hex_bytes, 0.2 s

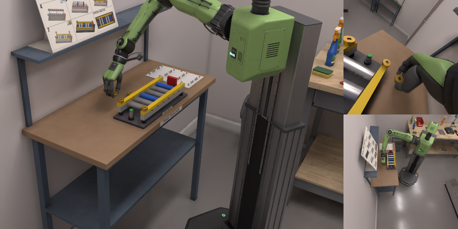R -217 877 1741, 0 100 0, -53 0 -85, 21, tips 16 28 125, 24 64 126, 6 63 125, -10 42 56. Base. Camera 964, 2 49 87, 100 -5 0

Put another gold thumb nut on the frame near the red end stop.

800800800800800800F007F880D7F480080080080080080080080C8018028007F6
